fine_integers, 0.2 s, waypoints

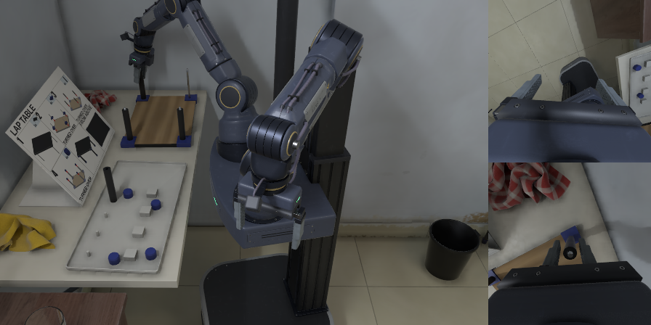R 371 -652 113, 21 -14 -97, -55 -84 0, 36. L 124 448 268, 0 0 -100, 78 -62 0, 110. Base. Camera 303 1082 918, -16 -79 -59, -98 20 0
37053,-65191,11266,29194,-8711,3701,3612,12377,44763,26829,28281,13640,50,11000,0,0,0

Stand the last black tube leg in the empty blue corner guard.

37051,-65203,13551,29190,-8708,3712,3612,12407,44730,26838,28274,13636,40,11000,18,4,0
